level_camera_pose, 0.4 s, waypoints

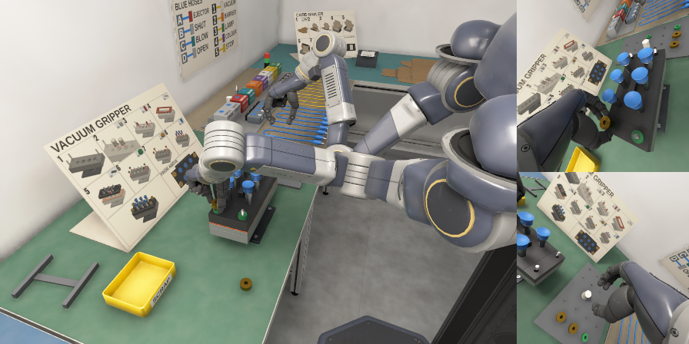R 67 418 864, -1 100 0, -98 -1 20, 32, tips 15 23 124, 24 70 125, 7 70 126, -10 40 66, -21 39 60. L -92 474 559, 0 100 0, 45 0 -89, 24, tips 15 -27 124, 24 -66 125, 6 -65 126, -10 -40 66, -21 -39 60. Base. Camera 1411, 0 57 82, 100 0 0
R517604466499600500402499520032t500500500i500500500m500500500r500500500l500500500 L477618390500600500545500411024t500500500i500500500m500500500r500500500l500500500 B500500500

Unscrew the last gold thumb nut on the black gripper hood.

R517604466500600500402499520032t499501500 L477618390500600500564500423005t501491498i499506499m500506498r500500499l500500498
